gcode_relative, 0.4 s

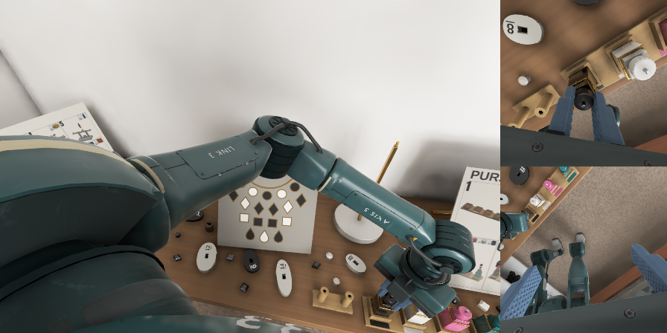R 373 -242 413, 0 0 -100, 0 -100 0, 110. L 427 -35 86, 0 1 -100, -25 -97 -1, 21. Base. Head 42 42. Camera 91 56 624, 55 50 -67, 67 -74 0

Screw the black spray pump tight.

T2 G91 G1 X-1.0 Y-0.1 Z-0.1 A0.1 B0.0 C0.2 S37.3
